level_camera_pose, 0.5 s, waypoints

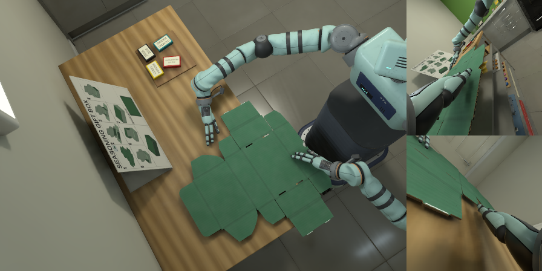R -88 1335 495, 2 95 -31, 4 -31 -95, 25, tips 47 87 62, 22 120 81, 4 128 86. L 317 1342 331, -19 98 9, 88 21 -43, 26, tips 47 -87 62, 22 -120 81, 3 -130 83. Base. Camera 2190, -8 94 33, 100 9 0
R478834374502595469504469405025t500500500i500500500m500500500 L579836333481598509588521457026t500500500i500500500m500500500 B500500500

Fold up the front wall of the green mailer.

R480836362502595469504469405024i500500501 L579838333481598509588521457024m500503504 B499501500
